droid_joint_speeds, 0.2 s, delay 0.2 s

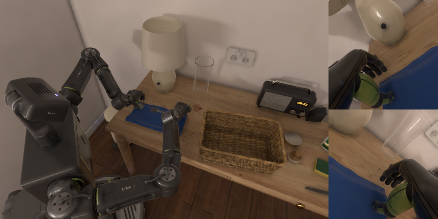R joints 87 8 -92 78 -128 40 -135, 588 143 38, 24 22 -95, 70 64 32, 45, tips 15 17 124, 21 77 126, 4 77 125, -12 77 122, -28 79 109. L joints 117 56 -128 139 45 -104 129, 410 319 37, 21 23 -95, -64 -70 -31, 45, tips 15 -16 125, 21 -77 126, 4 -77 125, -13 -76 121, -27 -79 109. Torso joints 226. Camera 263 -506 863, 23 64 -73, 93 -36 -3

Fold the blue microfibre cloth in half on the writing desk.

[0.01, -0.04, 0.00, -0.05, 0.02, 0.00, -0.02, 0.54, 0.000, 0.000, 0.000, 0.000, 0.000, 0.000, 0.000, 0.000, 0.000, 0.000, 0.000, 0.000, 0.000, 0.000, 0.000, 0.02, 0.02, 0.00, -0.02, 0.00, 0.02, -0.04, 0.53, 0.000, 0.000, 0.000, 0.000, 0.000, 0.000, 0.000, 0.000, 0.000, 0.000, 0.000, 0.000, 0.000, 0.000, 0.000, 0.000]
